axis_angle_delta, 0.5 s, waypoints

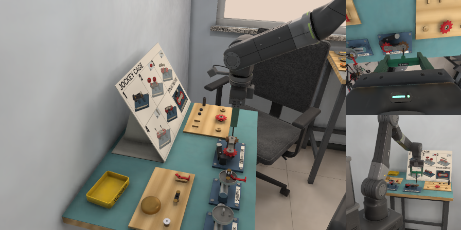R 531 30 140, -1 0 -100, 47 -88 0, 75. Base. Camera 152 750 635, 57 -63 -53, -74 -68 1

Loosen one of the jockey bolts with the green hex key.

position: 0.0 0.0 -0.9; rotation: 0.08 -0.99 -0.07 0.1; gripper: 6.5
base: 0.0 0.0 0.0
